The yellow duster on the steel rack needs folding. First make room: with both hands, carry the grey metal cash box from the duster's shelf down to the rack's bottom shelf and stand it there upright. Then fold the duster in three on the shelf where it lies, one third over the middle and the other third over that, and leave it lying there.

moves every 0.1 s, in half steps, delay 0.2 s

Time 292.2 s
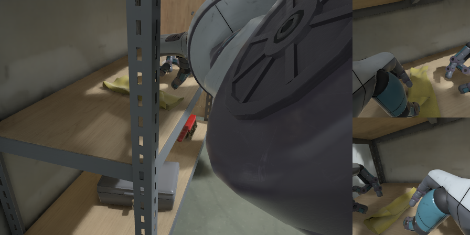C527 R505565455465567434406470518015t521533653i523583655m509554593e655508472 L493560420488590542591527469022t521472653i523414655m509446593e523512274

L487522527500506504500t500496499i500504499m500500499
L488522525501506503500t500497500i500500499m499500500
L490526520i500499500m499500500
L491530514m500500501e501504516
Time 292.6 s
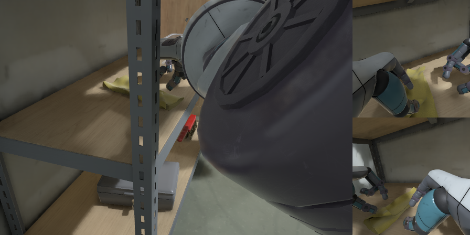C527 R505565455466567434406470518015t521533653i523583655m509554593e655508472 L491564425487589543589529466014t521467653i523420655m509446593e523513278

L497526510502500501500e503504512
L497518507e503504508
hold
hold
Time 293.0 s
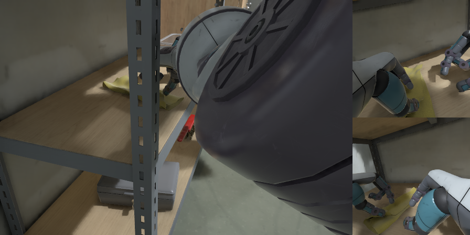C527 R505565455466567434406470518015t521533653i523583655m509554593e655508472 L489569428487589544589530465014t522466654i523418655m508446593e523514281

hold
hold
L500496500
L503492499
L504490497499496497500
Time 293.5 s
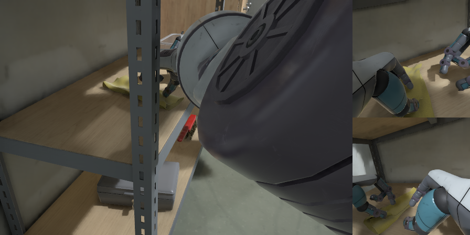C527 R505565455466567434406470518015t521533653i523583655m509554593e655508472 L489570428487589544589530465014t522466654i523418655m508446593e523514281

L505490498498494495500
L504494500498488490500
L502498501497484488500
L502502501495482487500
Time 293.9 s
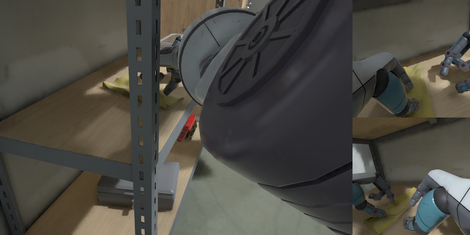C527 R505565455465567434406470518015t521533653i523583655m509554593e655508472 L490568428488589543590528467014t522466654i523418655m508446593e523514281

L502502501495482487500
L503504499495482487500e507508523
L501502498495482487500
L500504500495484487500
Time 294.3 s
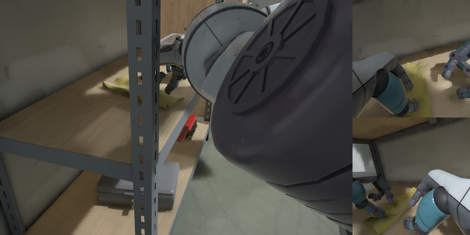C527 R505565455466567434406470518015t521533653i523583655m509554593e655508472 L491569428491591540596519477014t522466654i523418655m508446593e526517285

L503508499494484488500
L500510500497488492500
L500514500498492495500
L500518500
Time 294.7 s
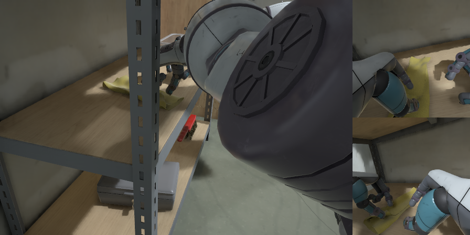C527 R505565455466567434406470518015t521533653i523583655m509554593e655508472 L491570427495593537599509489014t522466654i523418655m508446593e528519289

L502514501
hold
L500502500
hold
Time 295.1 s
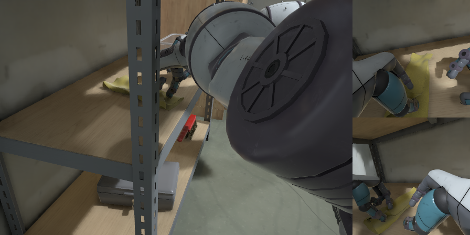C527 R505565455466567434406470518015t521533653i523583655m509554593e655508472 L491573428496593536599507492014t522466654i523418655m508446593e529520291

hold
L502500501t500499500i500501500
L504502502501500498500t500497500i500502500
Lt500496499i500503499m500500499
L502502501499500497500t500492498i500507498m500500497
Lt500497500i500503500m500500499
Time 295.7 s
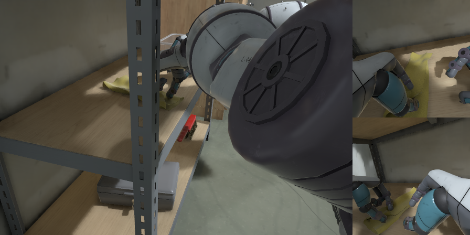C527 R505565455466567434406470518015t521533653i523583655m509554593e655508472 L492573428497593536600506492012t522464654i523419655m508446593e530520291

L501500503i500499500
Lt500495499i500504499m500500499e493496501
L502502501501502498500t501487496i502513496m500500496
Lt501485495i502515496
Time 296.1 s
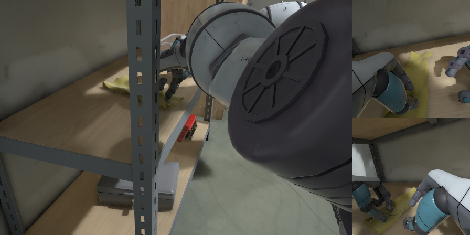C527 R505565455466567434406470518015t521533653i523583655m509554593e655508472 L492573428498593536600505492005t522460653i524423654m509446592e529520291

Lt499503502i499495502m500500503
Lt499508503
L500500500t500501501i500498501m500500502
Lt501489497i502511497m500500496
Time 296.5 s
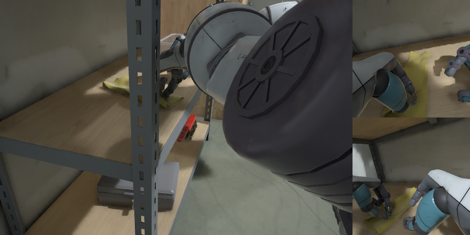C527 R505565455466567434406470518015t521533653i523583655m509554593e655508472 L492573428499593536600505491000t521456653i524425654m509446592e529519291

Lt502484495i503516495
Lm500500496
Li501509497m500500496
Lm500500496
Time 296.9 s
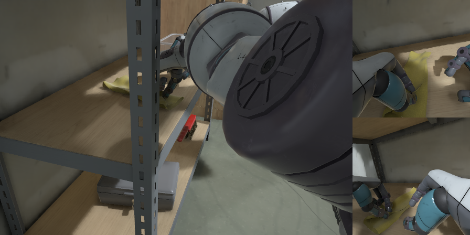C527 R505565455466567434406470518015t521533653i523583655m509554593e655508472 L492573428499593536600505491000t523451651i525432653m509446588e529519291

Lm500500496
Lm500500496
Li502509497m500500496
Lt501489497m500500496
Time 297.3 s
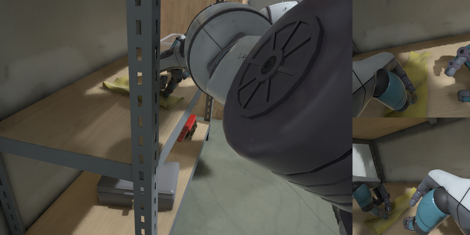C527 R505565455466567434406470518015t521533653i523583655m509554593e655508472 L492573428499593536600505491000t522451651i525432653m509446584e529519291

Lt501489496m500499497
Li501509497
Lt501488496i501510497
hold
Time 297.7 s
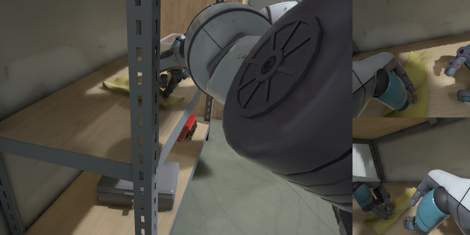C527 R505565455466567434406470518015t521533653i523583655m509554593e655508472 L492573428499593536600505491000t523451652i526432653m509445579e529519291

hold
Lt501488496i502510496
hold
hold
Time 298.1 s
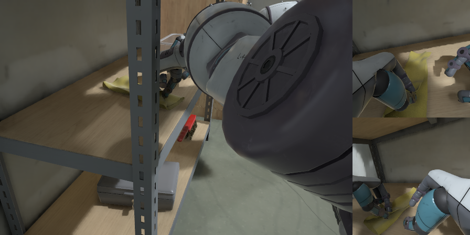C527 R505565455466567434406470518015t521533653i523583655m509554593e655508472 L492573428499593536600504491000t522449652i525433653m509445579e528519291

Li501511496
hold
L500496500502500501500
L498492499505500503500
L495486496508500506500
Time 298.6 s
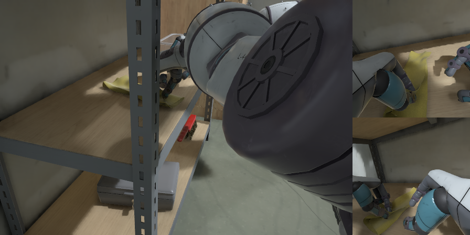C527 R505565455466567434406470518015t521533653i523583655m509554593e655508472 L492573428499593536600505491000t521449651i525433653m509445579e529519291

L495480493510500507500
L493478492514500507500
L492480494516500508500
L491482491518500509500
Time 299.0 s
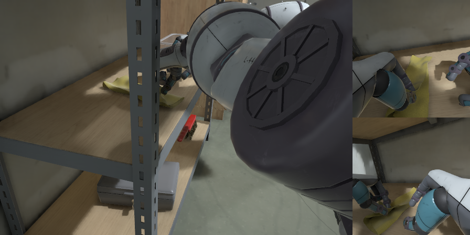C527 R505565455465566434406470518015t521533653i523583655m509554593e655508472 L491570427495591542599509492000t521449652i525433653m509445579e530519288

L492482489518502509500
L493482488520502510500e509496462
L491482487520502510500
L491484487520502510500
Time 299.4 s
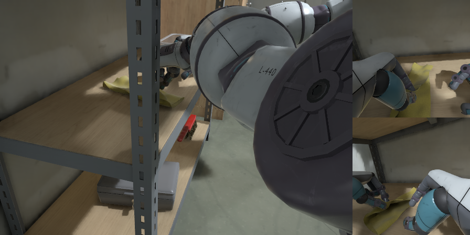C527 R505565455465566434406470518015t521533653i523583655m509554593e655508472 L489565426490584554598517492000t521449652i525433653m509445579e532519280

L492486489518502509500
L496490494514502507500
L497492496509502504500
L497498496505500503500
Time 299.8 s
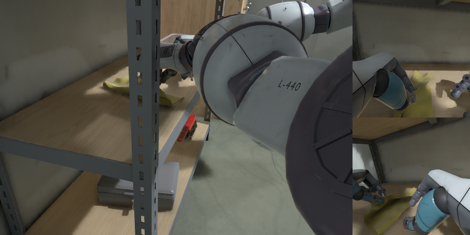C527 R505565455465566434406470518015t521533653i523583655m509554593e655508472 L487562424486577563597523493000t521449652i525433653m509445579e535519275

hold
hold
hold
hold
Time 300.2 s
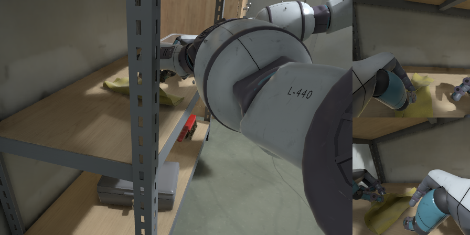C527 R505565455466567434406470518015t521533653i523583655m509554593e655508472 L487562424485574565597525494000t521449652i525433653m509445579e536519273

R502500501 L502500501
R503500504 L503500504497498501500
R503500504 L507500508496498505500
R504500506 L511502514491496509500
R506498510 L514504518488494512500e508514535
R507498512 L516504523487492514500e509516542
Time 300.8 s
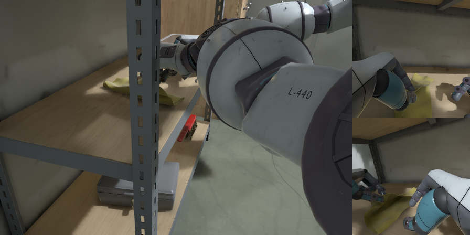C527 R506565455465567434406470518015t521533653i523583655m509554593e655508472 L488562425482576562596528494000t521449652i525433653m509445579e538521276

R507498512 L516504521485492513500
R506498510 L518506522485492513500
R506496510 L516506521487492514500
R506498510 L517512519487492514500
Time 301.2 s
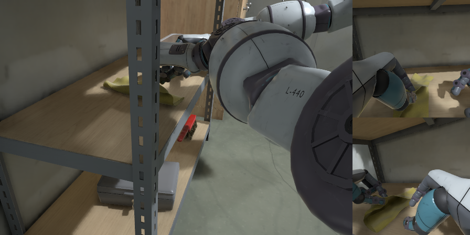C527 R507565458466567434406470518015t521533653i523583655m509554593e656507472 L491563428473580554594535496000t521449652i525433653m509445579e539523282

R505498509 L519516516487492514500
R505498507 L519516516485494513500
R504498506 L517516515485494513500e512508539
R504500506 L516514517488494512500e512508539
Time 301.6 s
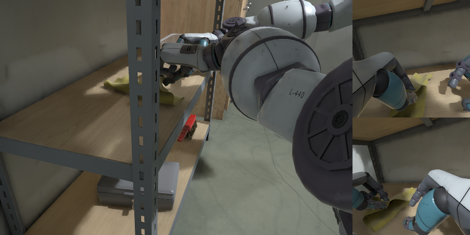C527 R508565460465567434406470518015t521533653i523583655m509554593e657507473 L494566432463581545590543497000t521449652i525433653m509445579e543526291

R504500506 L518516513488492512500e516508536
R505500504 L514512511491494509500
L509506509494496508500
R502500501
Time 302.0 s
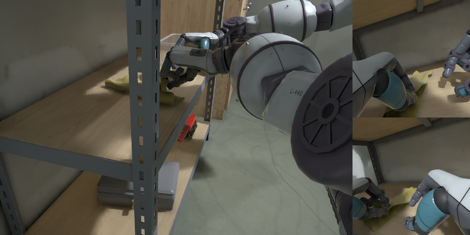C527 R509564461465566434406470518015t521533653i523583655m509554593e657507473 L497569434454582535586550497000t521450652i525433653m509445579e546528299

L502502501
hold
hold
hold
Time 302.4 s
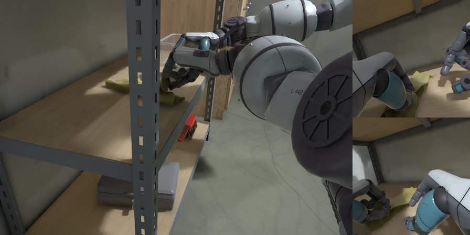C527 R509564461465566434406470518015t521533653i523583655m509554593e657506473 L497569435452581533585552496000t521450652i525433653m509445579e548529301

L497502492502506492500
L494504484503512484500
L494502484503512484500t501493498i501506498m500500502
L501498494502508487500t501501500i500499500m500501505
L504498500501504489500t501510502i499491502m500501512
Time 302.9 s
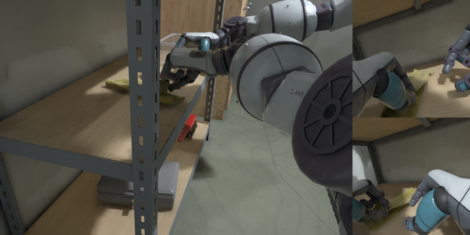C527 R509564461465567434406470518015t521533653i523583655m509554593e657506473 L497570433460584537589545492000t521450652i525433653m509445579e545527296

L504498502501502489500t501507502i499494502m500501507
L504500500502504492500t500510501i498492501m500500504
L504500500502504492500t500503500i500498500m500500503
L505500498500504491500t500504500i500496500e488494492
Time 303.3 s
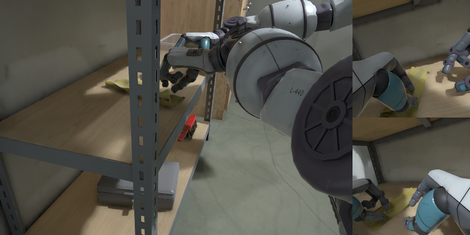C527 R509564461466566434406470518015t521533653i523583655m509554593e657506473 L498570433467586539592539490002t522458654i524426655m509446588e545527294

L503500499501504489500t500500499i500499500
L503500499501504489500t500504500i499496500m500500502
L503500499501504489500t500501500i500499500
L499494497503504490500t500504500i499496500
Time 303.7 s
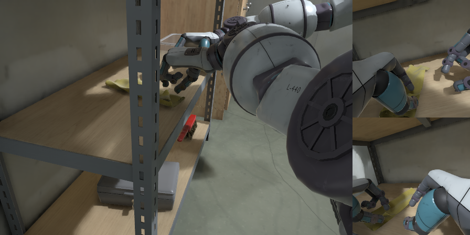C527 R509564461466566434406470518015t521533653i523583655m509554593e657506473 L499570433474588540593534488006t521461653i524423655m509446591e543526293

L495490497503506490500t500506500i499494500
L492486498503506490500t500510500i499491500
L492488498503506490500t500510500i499491500
L495492497
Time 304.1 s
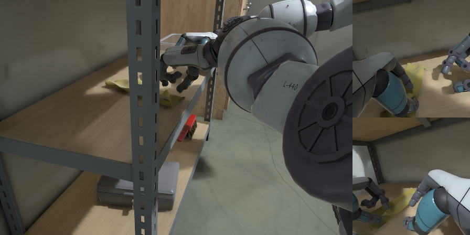C527 R509564461465566434406470518015t521533653i523583655m509554593e657506473 L499568433482589543595526485016t521468653i523416655m509446593e540525290

Lt500503500
hold
hold
L499500502499498497500t500498500i500501500
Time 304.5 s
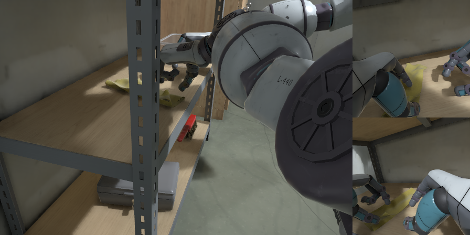C527 R509564461465566434406470518015t521533653i523583655m509554593e657506473 L498567433485589543596524484026t521474653i522410655m509446593e539524289

L496502503497496492500
L492502503497494488500t500499500
L488502503494490484500e490498520
L487502505493490481500e488498525
L488502507493488481500e491500529
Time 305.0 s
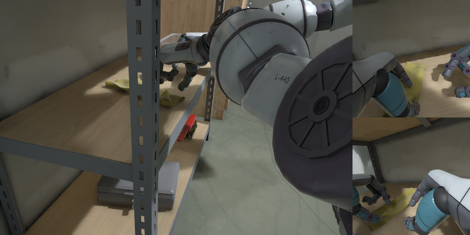C527 R509564461466566434406470518015t521533653i523583655m509554593e657506473 L498568433489590542598518487024t521473653i522411655m509446593e538524292

L487502505493488481500
L487502505495490482500
L489506504494492484500
L495510502494492488500
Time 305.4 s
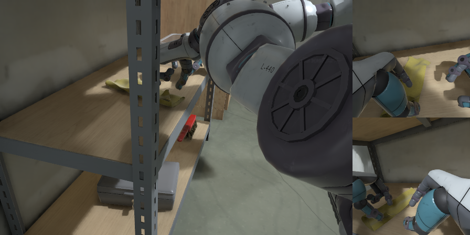C527 R509564461466566434406470518015t521533653i523583655m509554593e657506473 L495568434498593538600504495024t521473653i522411655m509446593e537524297

L500514500496496494500
L506518496
L512512494501502498500
L515508492501504498500
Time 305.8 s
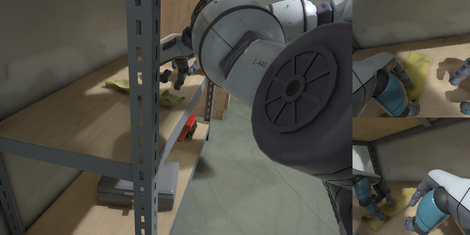C527 R509564461466566434406470518015t521533653i523583655m509554593e657506473 L495570434504593536600497499024t521473653i522411655m509446593e537524300

L518502491501506498500e497498483
L521500488500506500500e497498483
L521498488499506497500
L522498491499506497500
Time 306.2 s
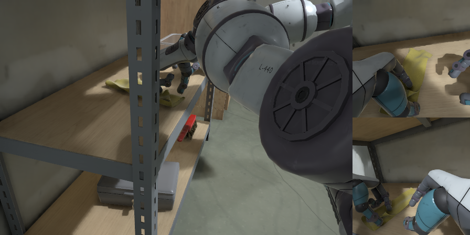C527 R509564461465566434406470518015t521533653i523583655m509554593e657506473 L498572432506593536600495496024t521473653i522411655m509446593e538525297

L522500491499506497500
L524500492501508498500
L524498492501508498500
L523498493499506497500
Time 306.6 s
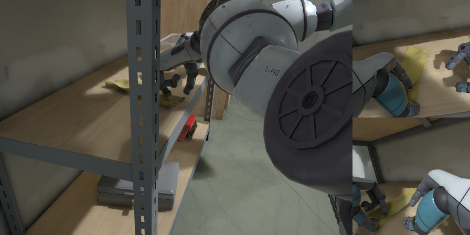C527 R509564461465566434406470518015t521533653i523583655m509554593e657506473 L502572430508593535600494492024t521473653i522411655m509446593e539525295

L522500495499506497500e496496489
L522500495499508497500
R500500500 L522498495501508498500
L523500493499506497500
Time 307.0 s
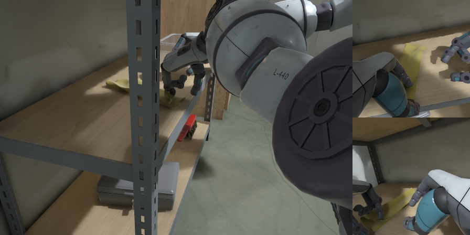C527 R509564461465566434406470518015t521533653i523583655m509554593e657506473 L508571429511593535599493487024t521473653i522411655m509446593e539524291

L518500495499504497500
L510500498501504498500
L504500500
L503500499
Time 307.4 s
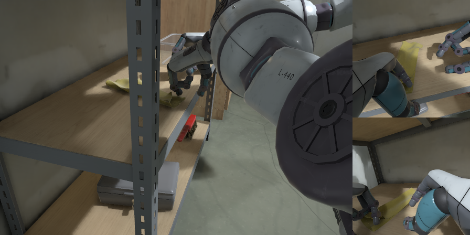C527 R509564461465566434406470518015t521533653i523583655m509554593e657506473 L512571428514593534598491483024t521473653i522411655m509446593e539524290

hold
hold
L500492500499500502500
L497484501500500504500
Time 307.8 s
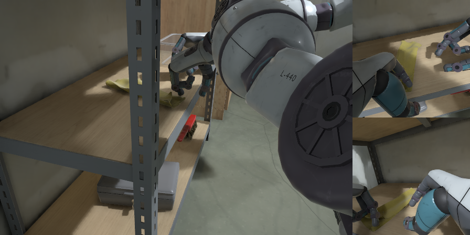C527 R509564461465566434406470518015t521533653i523583655m509554593e657506473 L513571428515593534598491482024t521473653i522411655m509446593e540524289

L494476504500498509500
L485476504501496512500e493498505
L476480508502494510500e490498511
L464486509502492510500e491498514
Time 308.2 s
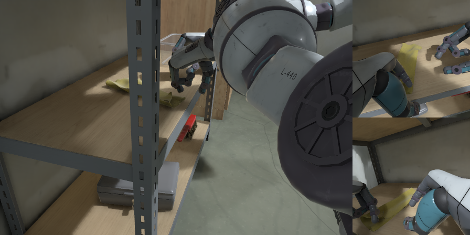C527 R509564461466566434406470518015t521533653i523583655m509554593e657506473 L512568428512593534598494482024t521473653i522411655m509446593e540524290

L460494510500492509500e495500515
L459498507500492509500e493500514
L459504507502492505500e494500513
L462508506501494503500e495498511
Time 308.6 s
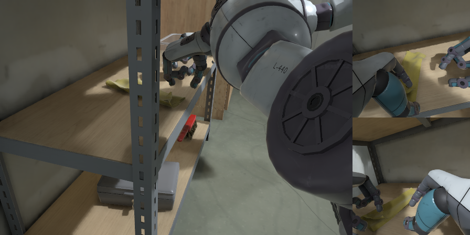C527 R509564461466567434406470518015t521533653i523583655m509554593e657506473 L504565430502594535599502488024t521473653i522411655m509446593e537524293

L469508505501496503500e494498508
L480504504501496503500e495498506
L491504500e498500504
hold
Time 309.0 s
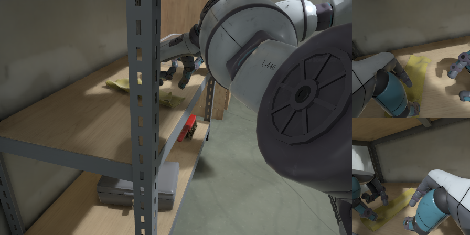C527 R509564461466567434406470518015t521533653i523583655m509554593e657506473 L497566431499593536600504491024t521473653i522411655m509446593e536524294

hold
hold
L498504495498498499500
L496510489495496497500
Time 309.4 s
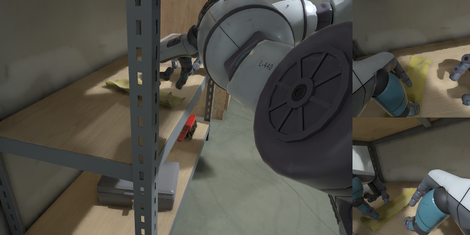C527 R509564461466566434406470518015t521533653i523583655m509554593e657506473 L496567431498593536600505492024t521473653i522411655m509446593e536524295

L495512487495496496500
L495512487495496496500
L498514490
L499518497
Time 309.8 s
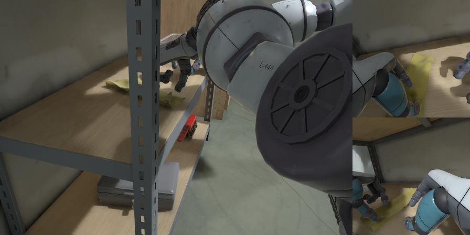C527 R509564461466566434406470518015t521533653i523583655m509554593e657506473 L495569429499594534600503495024t521473653i522411655m509446593e536524295

L500518500
L500514500
L500508500
Lt500499500i500502500
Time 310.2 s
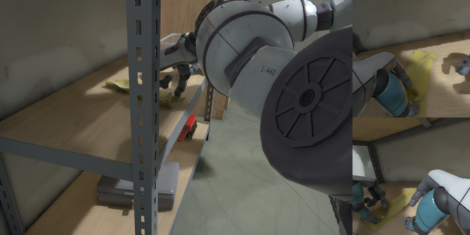C527 R509564461466566434406470518015t521533653i523583655m509554593e657506473 L495572428500595533600502495024t521473653i522411655m509446593e537524294

L502500501t500498500i500503500
L503500499t501493499i501507499m500500498
L504500500t500498500i500503500m500500501
L503502499t500496500i500504500m500500501
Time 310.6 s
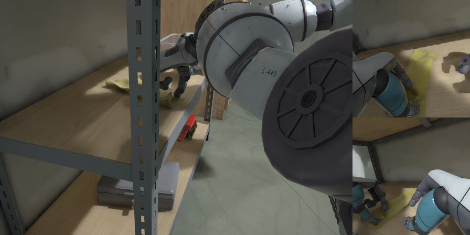C527 R509564461466567434406470518015t521533653i523583655m509554593e657506473 L495573428500595533600502495022t521472653i522413655m509446592e538524294

L504502500
Lt500497500i501504500
L503500499t500496500i501504500
L503500499i501505500
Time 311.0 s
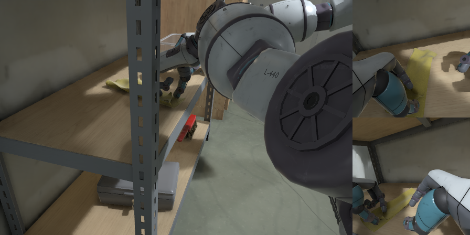C527 R509564461466566434406470518015t521533653i523583655m509554593e657506473 L496573428500595533600502495014t522467653i523418655m509446593e538525294

L504500500t499496500i500504500
L504500500t499496500i500504500
L504502500499500497500t500496500i500504500
L503502499t500496500i500504500e494496499
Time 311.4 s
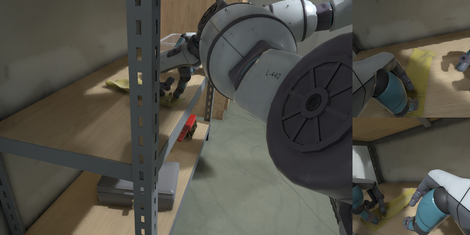C527 R509564461466566434406470518015t521533653i523583655m509554593e657506473 L497573428500595533600502495007t521462653i524423655m509446593e539525294

L503502499t500496500i500504500
Lt500496500
L503500499t500499499i500503499
Lt501492498i502509497m500500497
